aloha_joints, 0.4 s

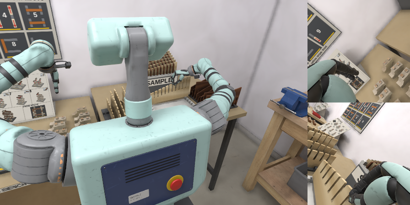R joints 54 68 -25 52 146 -84 -33, 604 -430 147, 15 35 -92, 69 63 35, 0, tips 12 35 104, 17 40 103, 3 46 105. L joints 82 66 -43 110 105 -114 94, 537 202 263, 0 0 -100, -100 0 0, 81, tips 13 10 103, 18 -89 104, 3 -89 105. Torso joints 229. Base. Camera -317 132 658, 77 -36 -52, -40 -92 4
[1.432, 1.144, -0.745, 1.913, 1.835, -1.984, 1.648, 1.00, 0.013, 0.010, 0.103, 0.018, -0.089, 0.104, 0.003, -0.089, 0.105, 0.942, 1.181, -0.431, 0.916, 2.546, -1.472, -0.580, 0.00, 0.012, 0.035, 0.104, 0.017, 0.040, 0.103, 0.003, 0.046, 0.105, 0.229, 0.000, 0.000, 0.000]

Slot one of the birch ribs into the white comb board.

[1.431, 1.144, -0.745, 1.913, 1.835, -1.983, 1.648, 1.00, 0.013, 0.010, 0.103, 0.018, -0.089, 0.104, 0.003, -0.089, 0.105, 0.943, 1.178, -0.432, 0.919, 2.544, -1.472, -0.578, 0.01, 0.012, 0.041, 0.102, 0.018, 0.040, 0.103, 0.004, 0.039, 0.101, 0.229, 0.000, 0.000, 0.000]
